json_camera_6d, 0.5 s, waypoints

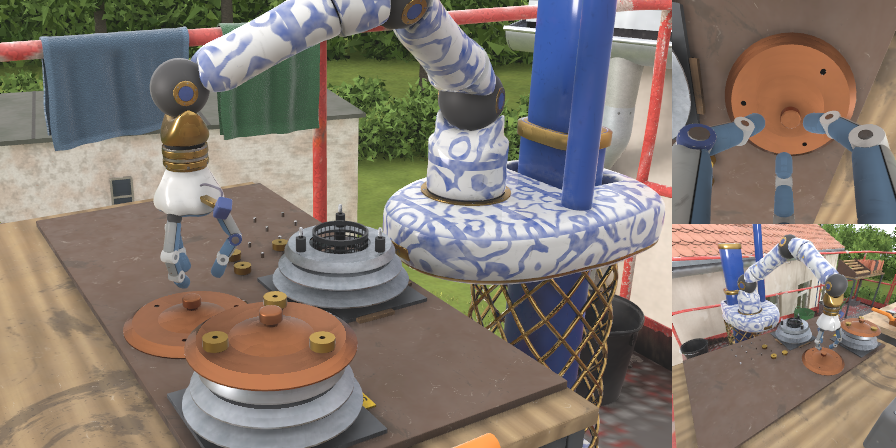R -194 62 1129, 1 93 36, -99 6 -13, 43, tips 0 -29 146, 26 15 146, -26 15 146. Base. Camera 1361, 0 -93 -36
{"arm": {"position": [-0.194, 0.062, 1.129], "rotation": [0.140, 0.359, -0.923, -0.990, 0.062, -0.126], "gripper": 0.043, "thumb": [0.000, -0.029, 0.146], "index": [0.026, 0.015, 0.146], "middle": [-0.026, 0.015, 0.146]}, "base": [0.000, 0.000, 0.000]}

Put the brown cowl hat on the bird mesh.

{"arm": {"position": [-0.200, 0.077, 1.129], "rotation": [0.139, 0.353, -0.925, -0.990, 0.052, -0.128], "gripper": 0.043, "thumb": [0.000, -0.029, 0.146], "index": [0.026, 0.015, 0.147], "middle": [-0.025, 0.015, 0.146]}, "base": [0.000, 0.000, 0.000]}
